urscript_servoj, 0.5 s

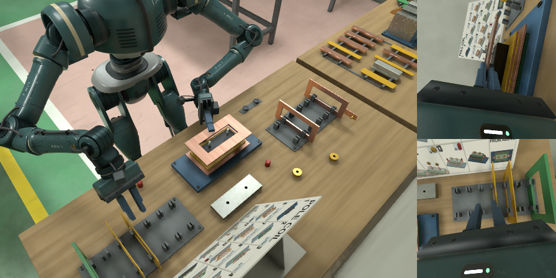R joints 39 54 -30 105 47 -80 23, 556 -346 131, 58 -2 -81, 9 -99 9, 23. L joints 49 38 -97 117 -51 -56 13, 453 7 93, 86 -51 -2, -2 0 -100, 5. Torso joints 416. Base. Camera 941 -453 868, -46 43 -78, 67 75 1
servoj([0.6830, 0.9464, -0.5208, 1.8331, 0.8234, -1.3973, 0.3982]) # right
rq_move(203) # right
servoj([0.8471, 0.6584, -1.6900, 2.0486, -0.8938, -0.9813, 0.2339]) # left
rq_move(244) # left
set_torso([0.416])
set_base([0.000, 0.000, 0.0000])

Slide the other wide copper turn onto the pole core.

servoj([0.7411, 0.9115, -0.5038, 1.6649, 0.8978, -1.4436, 0.3829]) # right
servoj([0.8319, 0.6528, -1.6904, 2.0235, -0.9344, -0.9780, 0.2566]) # left
rq_move(255) # left
set_base([0.000, 0.000, -0.0001])
